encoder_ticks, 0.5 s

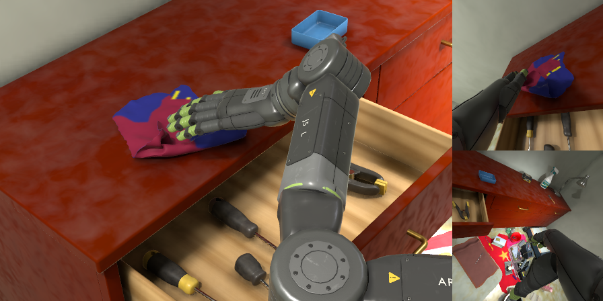R joints 150 6 -64 97 -89 115 -89, 434 51 996, 0 0 -100, 100 0 0, 96, tips 15 -12 123, 21 106 124, 4 106 125, -13 107 122, -28 104 102. L joints -38 94 77 101 46 -91 78, 537 611 797, 13 17 -98, -37 -91 -21, 29, tips 56 -104 74, 27 -143 97, 4 -153 102, -18 -145 97, -40 -123 85. Torso joints 45. Camera -311 634 1466, 78 0 -62, -4 -100 -5
3756,2117,1314,3149,1038,3360,1031,96,15,-12,123,21,106,124,4,106,125,-13,107,122,-28,104,102,1613,3118,2923,3202,2576,1010,2936,29,56,-104,74,27,-143,97,4,-153,102,-18,-145,97,-40,-123,85,45

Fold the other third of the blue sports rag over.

3756,2117,1314,3149,1038,3360,1031,96,15,-12,123,21,106,124,4,106,125,-13,107,122,-28,104,102,1592,3130,2889,3105,2594,1099,2908,30,55,-104,74,27,-143,97,4,-153,102,-18,-144,98,-40,-123,85,45
